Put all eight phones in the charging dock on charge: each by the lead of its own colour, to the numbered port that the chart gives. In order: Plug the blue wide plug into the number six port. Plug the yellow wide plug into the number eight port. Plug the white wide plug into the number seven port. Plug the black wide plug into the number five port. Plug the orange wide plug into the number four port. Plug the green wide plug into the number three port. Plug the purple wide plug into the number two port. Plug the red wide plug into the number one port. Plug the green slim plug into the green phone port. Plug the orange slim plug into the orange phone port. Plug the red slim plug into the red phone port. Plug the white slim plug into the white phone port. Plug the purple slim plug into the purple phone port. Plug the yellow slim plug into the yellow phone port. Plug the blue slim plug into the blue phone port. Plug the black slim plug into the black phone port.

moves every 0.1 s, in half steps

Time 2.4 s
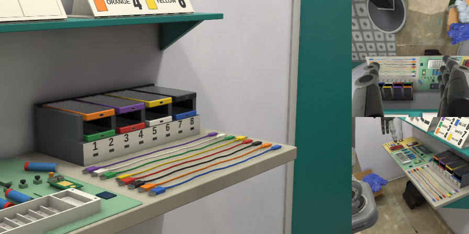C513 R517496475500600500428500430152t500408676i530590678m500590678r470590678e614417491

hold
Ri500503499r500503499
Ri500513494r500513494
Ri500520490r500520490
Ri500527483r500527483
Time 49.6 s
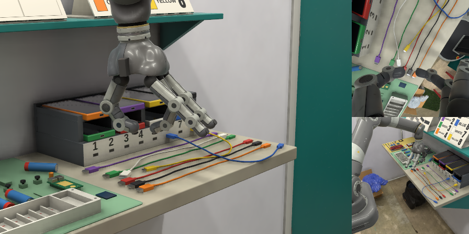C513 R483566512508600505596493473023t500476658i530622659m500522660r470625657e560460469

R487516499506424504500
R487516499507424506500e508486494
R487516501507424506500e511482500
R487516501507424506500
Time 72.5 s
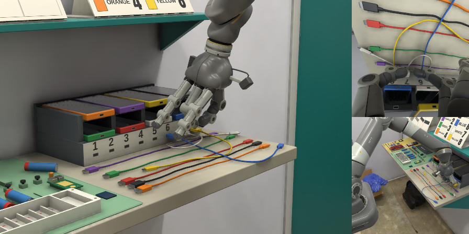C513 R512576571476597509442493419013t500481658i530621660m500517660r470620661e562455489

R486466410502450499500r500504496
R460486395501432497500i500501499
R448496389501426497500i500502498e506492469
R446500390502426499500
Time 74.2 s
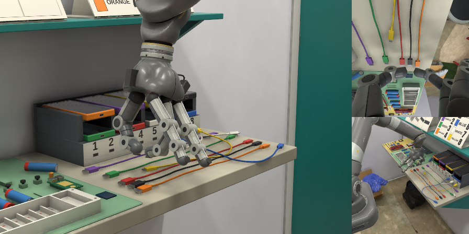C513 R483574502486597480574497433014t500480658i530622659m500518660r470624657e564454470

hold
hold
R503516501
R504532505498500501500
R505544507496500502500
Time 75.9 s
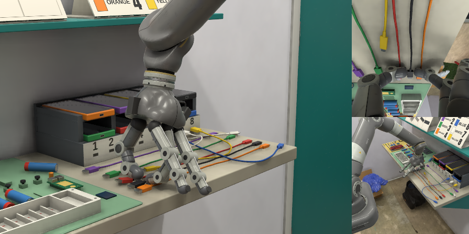C513 R483587502484596478574497433014t500481657i530622659m500518660r470624657e560461472

hold
hold
Rt500504501i500502498m500495500
Rt500504500
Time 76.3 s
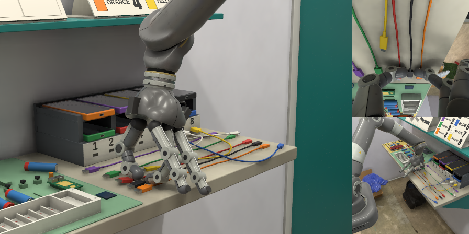C513 R483587502484596478574497433010t500482658i530622660m500516660r470624657e560460472

Rt500504500m500495500
Rt500499500i500503497m500499500
Rt500501499i500502498m500496497r500497503
Ri500498501m500495497r500494505
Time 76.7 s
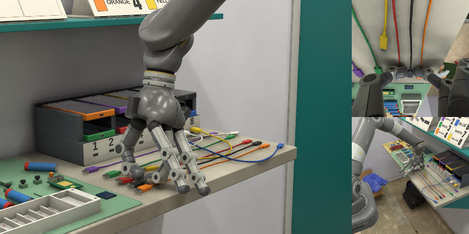C513 R483587502484596478574497433009t500483658i530621661m500515661r470624657e560461472

Rt500502499i500496503r500493506
Ri500497503r500492506
Ri500499500r500492506
Ri500501499r500492506
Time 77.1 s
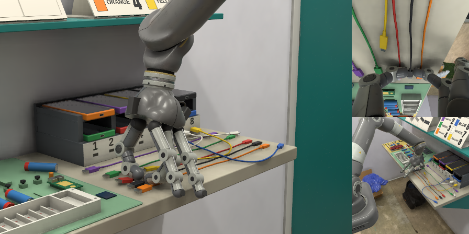C513 R483587502484596478574497433009t500483657i530614666m500515660r470615665e560461472

R500500500i500498501r500492505
R500494500i500494504
R500484500
R500474500i500495503r500498501
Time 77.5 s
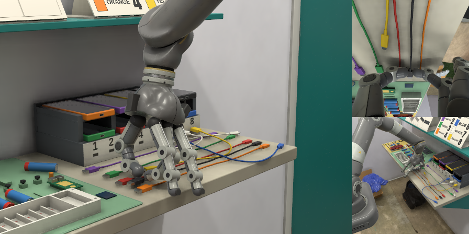C513 R483584502484596478574497433009t500483658i530609669m500515660r470607670e560460472

R501476502
R500488500i500497502
hold
hold
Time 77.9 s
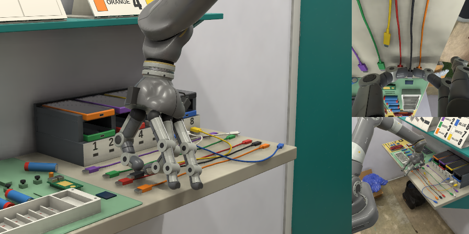C513 R483582502484596478574497433008t500483658i530606671m500515660r470606670e561458472

hold
hold
R502498510500512500500t500505497i500501499m500491495r500501500
R502494521498526501500t500509495i500500499m500484491r500500501
R501490532497542499500t500512493i500497501m500479487r500496502
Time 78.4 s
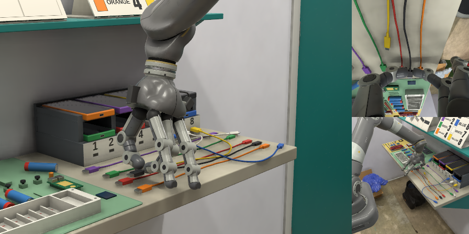C513 R483582503483596479569497428008t500483658i530606671m500515660r470607670e562457472

R502490545499556498500t500513493i500493503r500495503e503498488
R502490549499566498500i500493504r500495503
R501488552499570498500t500514492i500494503r500494503
R503488558499570498500i500496502r500496502
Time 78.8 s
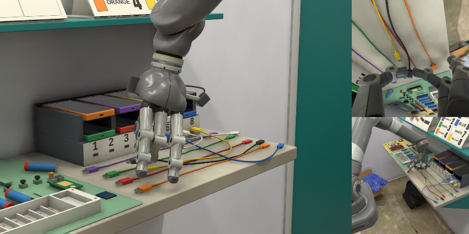C513 R483579515476596489524495403008t500483659i530598674m500514660r470600674e562457470

R506490560499570498500
R517494575499568498500t500514491i500498501r500497501
R529498592500564500500
R542502604500556500500
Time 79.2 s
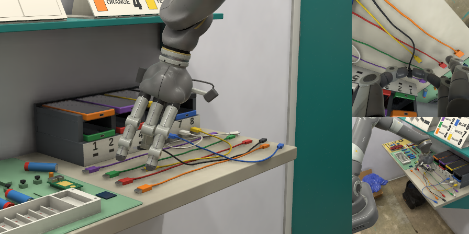C513 R487578532474597501471494404008t500483659i530596676m500514660r470596676e562458470

R547506604500544500500
R542512597500532500500
R532516589500524500500
R517518565500516500500
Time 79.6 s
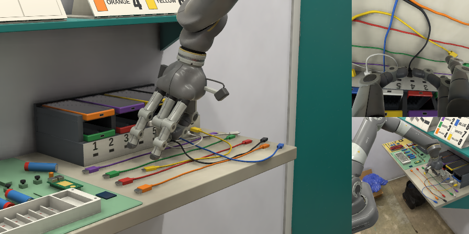C513 R496580554475597508446493416008t500483659i530595676m500514660r470595676e559461479

R504516540
R499510518
R499502507
hold
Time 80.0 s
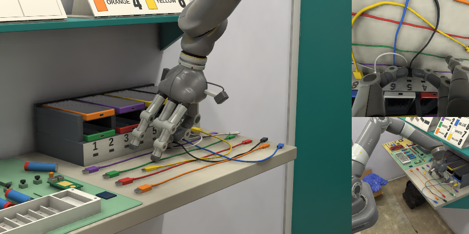C513 R496583559476597508444493418008t500483659i530595676m500514660r470595676e558463483

hold
Rt500514490i500499501m500480489r500499500
hold
hold
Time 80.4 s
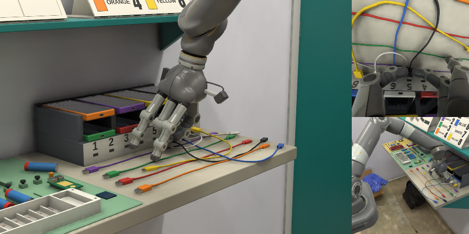C513 R496582560475597509444493418008t500483659i530595676m500514660r470594676e558463483

R497498503502502490500
R492496506506502484500
R489498505504502489500t500515491m500478486
R492498506
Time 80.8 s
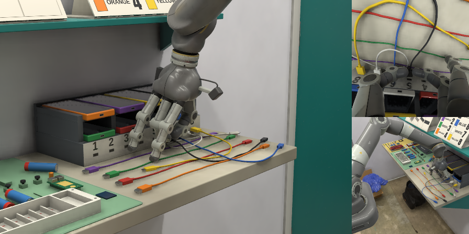C513 R495581560483598511443499418008t500483659i530595677m500514661r470594676e556467481

R494502507504500498500
R494502507506500498500
R493500505506500498500
R492502506507502497500
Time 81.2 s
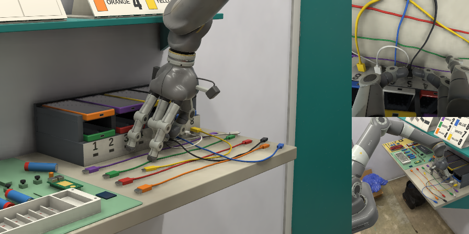C513 R494581561484598513444502417008t500483659i530597676m500514661r470594676e555468481

R490502507
R490504507504504498500
hold
R493504505
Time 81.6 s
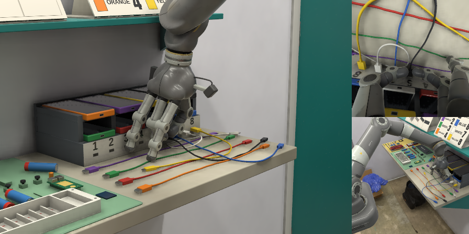C513 R493581562486598513445503417008t500483659i530597675m500514661r470594676e554469481

hold
hold
hold
hold
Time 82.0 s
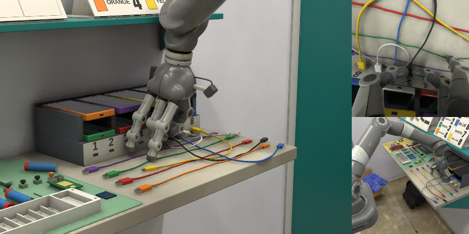C513 R493581562486598514445504417008t500483659i530597675m500514661r470594676e554469481

R498502501t500513492i500500499m500480488r500503499
R502500499t500507495i500512494m500489493r500515493
R504502498t500499498i500517490m500500498r500518490
Rt500497499i500522487m500504499r500521487
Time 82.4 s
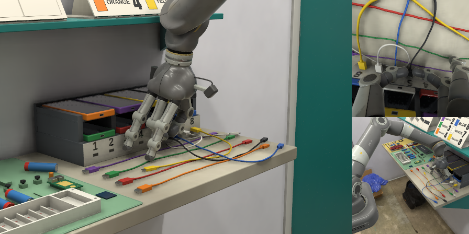C513 R493581562486598515444504417008t500483659i530607670m500514661r470607670e555469480

R506500498498504505500t500497499i500516488r500516489
R507500495494506511500t500497500i500512490r500512490
R503508497492508512500t500499500
R498516494491506510500i500503497r500503497
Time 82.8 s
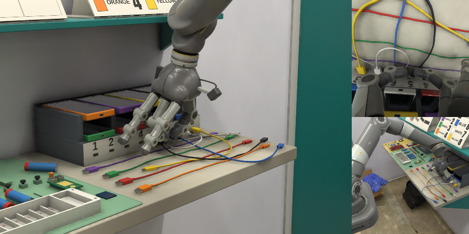C513 R494582561480597512440497420015t500480658i530624658m500518660r470623658e556466481

R496512495494504507500
R499502498
hold
hold
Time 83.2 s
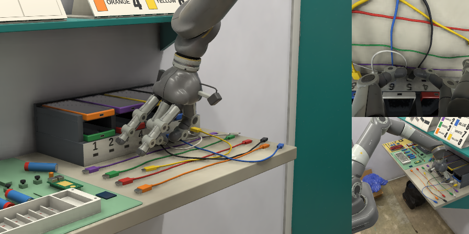C513 R494584560477597510439494421015t500480658i530624657m500518660r470624657e556466483

Rt500504500m500496500
Rt500505500m500495500
Rm500495500
Rt500504500m500495500
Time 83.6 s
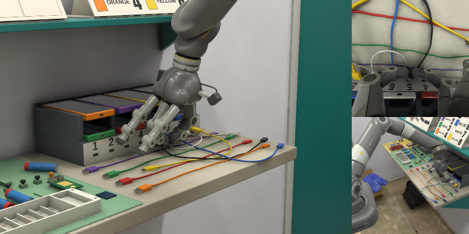C513 R494584560477597510439494421007t500484658i530624657m500514660r470624657e556466483

Rt500503500m500495500
Rt500504500m500495500
Rt500504500m500496500
Rt500504500m500497500
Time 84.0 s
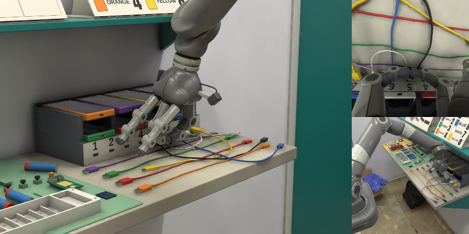C513 R494584560477597510439494421000t500487658i530624657m500509660r470624657e556466483

R501500502t500500499i500499501m500498499r500500501
R497500503t500501499i500497503m500497498r500496503
R493498505i500496503m500496498r500494505
R492498508i500495504r500496503
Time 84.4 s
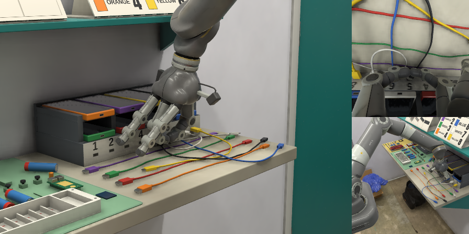C513 R493584561477597510439493421000t500488658i530623658m500508660r470621660e556466483

R492498508i500495504m500497499
R494498507i500497503
R494500507i500497503r500505496
R492500508
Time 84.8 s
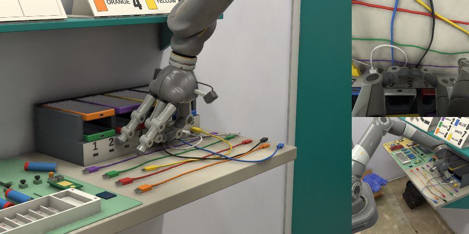C513 R492583562478597510439494421000t500488658i530618663m500508660r470615665e555467484

R492500508
Ri500499501r500504497
hold
R501500497
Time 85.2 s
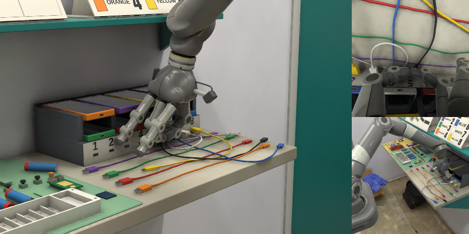C513 R491583563478597509440494420000t500488658i530616664m500508660r470617664e555468485

R508500492
R508500492i500501499
hold
Ri500500499
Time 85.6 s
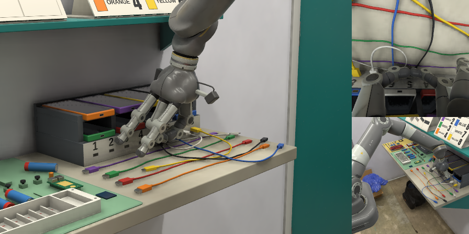C513 R492583561477597510439494421000t500488658i530616664m500508660r470619662e556467484

Ri500499500
hold
R504500498t500500499i500502499m500500499r500501499
R507500495t500497500i500506496m500504500r500504497
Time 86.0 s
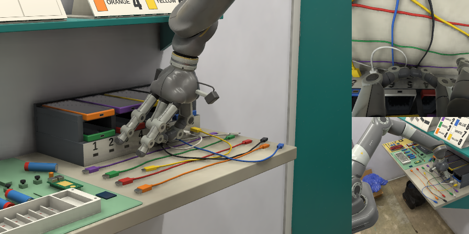C513 R492583561477597510439494421000t500488658i530616664m500508660r470619662e556467484

R508500492t500496500i500508494m500506500r500505495
R506502493t500496500i500506495r500504496
R503502497m500504500r500504496
Rr500503497
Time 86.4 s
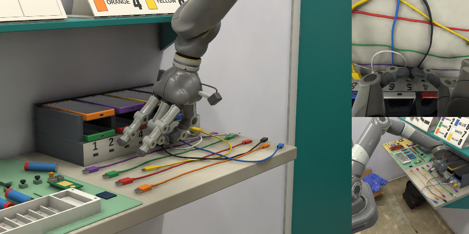C513 R494584560477597510439494421007t500484658i530624658m500514660r470620661e556466483

Ri500501499
hold
Rr500503497
Rr500503497
Rt500504500m500495500r500506495
Rt500505500
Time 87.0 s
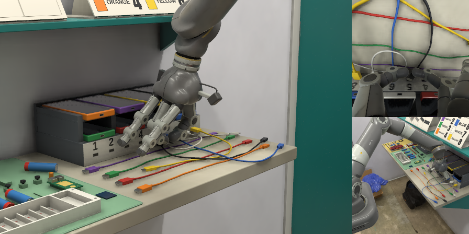C513 R494583560477597510439494421004t500485658i530625657m500513660r470620661e556466483

Rm500495500
Rt500504500m500495499
Rt500504500m500496500
R497500503t500500499i500499501m500498499r500499500
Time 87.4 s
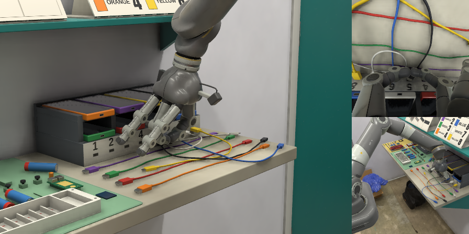C513 R494583560477597510439494421000t500489658i530625657m500509661r470624657e556466483

R494498507t500500499i500496504m500497498r500498502
R492498508t500501499i500494505r500497502
R492498508i500496504r500499501
R492498508m500497499
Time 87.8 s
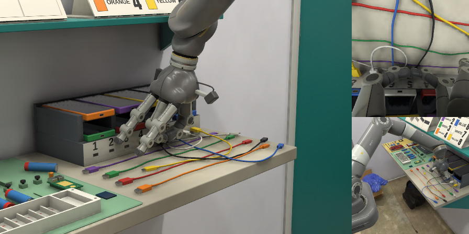C513 R492583562477597510439494421000t500488658i530620661m500508660r470621660e556467484

R492500508i500497502r500497503
R492500508i500498501r500499501
R491502508i500498501r500499501
R492502508i500498501
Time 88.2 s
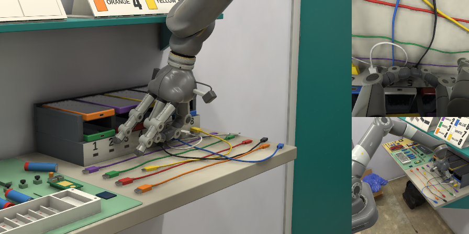C513 R491583563477597509440494420000t500488658i530617663m500508660r470621660e555468485

R495500504
R503500497
R511500491
R509502492
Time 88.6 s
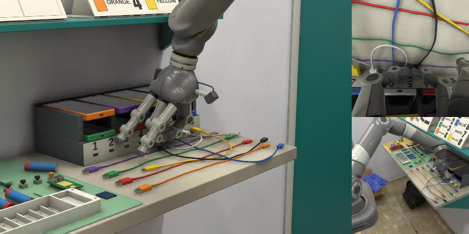C513 R492583562477597510440493421000t500488658i530615664m500508660r470620661e556467484

hold
hold
hold
R506500498
